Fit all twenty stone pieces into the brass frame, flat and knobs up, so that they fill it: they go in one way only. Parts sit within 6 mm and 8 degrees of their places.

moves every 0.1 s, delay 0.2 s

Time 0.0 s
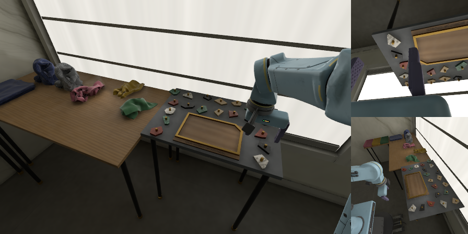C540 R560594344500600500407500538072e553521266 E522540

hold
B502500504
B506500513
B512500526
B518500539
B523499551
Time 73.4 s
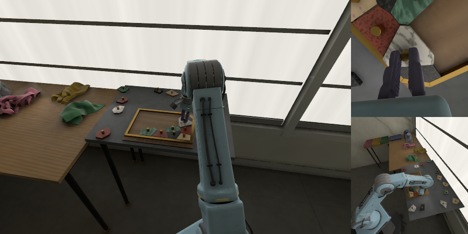C540 R511639410483595475416499554012e520552351 E473540

R500503500
R500503500
R499502499
hold
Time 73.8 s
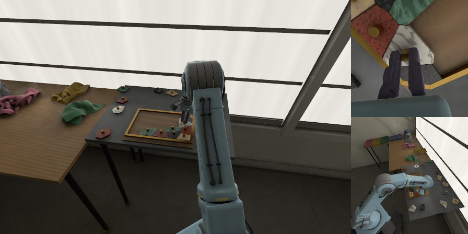C540 R511641410483595475416499554012e520553352 E473540

hold
hold
R500500500500502500500
R500500500500503500514
R499500501500502500509
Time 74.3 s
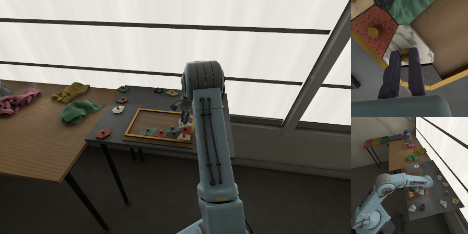C540 R511641410483595475416500554012e520553352 E473540

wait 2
R501500500
hold
R500498500
R498487500
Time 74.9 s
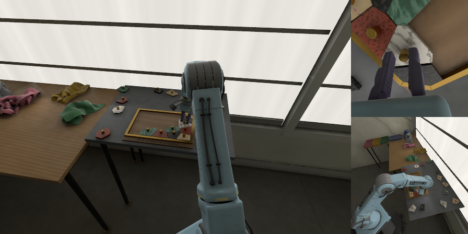C540 R511641410482595475418500557021e520553352 E473540

R498476503500501500500
R506481512501511499500
R517492524503523497500
R527498536504534496500
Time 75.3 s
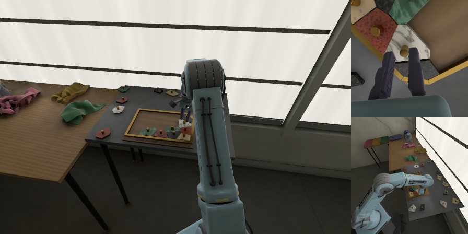C540 R510636411482595475418500557021e520551351 E473540

R533497543504543495500
R537497548502548497500
R538497547500548501500
R541499547500548505500
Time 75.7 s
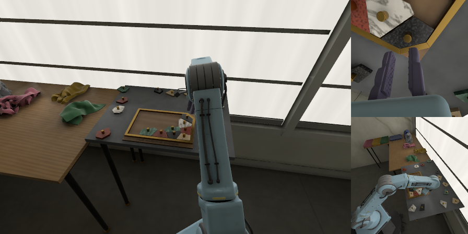C540 R521633425479597490455500589021e522556354 E473540

R542499547501548507500
R541500546503548508500
R541502545505548507500
R541503541506546506500
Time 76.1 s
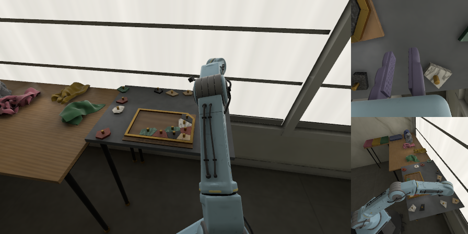C540 R538632446473596507525500597021e531570364 E473540

R540503539507545506500
R539503537510544506500
R537504534513542505500
R533505530513538503500
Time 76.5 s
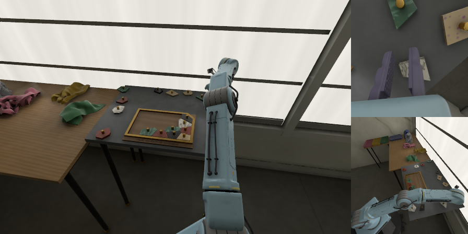C540 R557633466480591535587500550021e543587371 E473540

R527508525511532501500
R518508518508522500500
R508504509505510500500
hold
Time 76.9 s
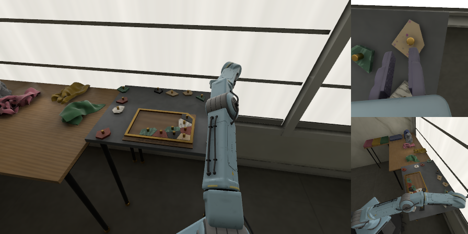C540 R569635477498584554600500504021e543592372 E473540

hold
hold
R498508501
R496515503
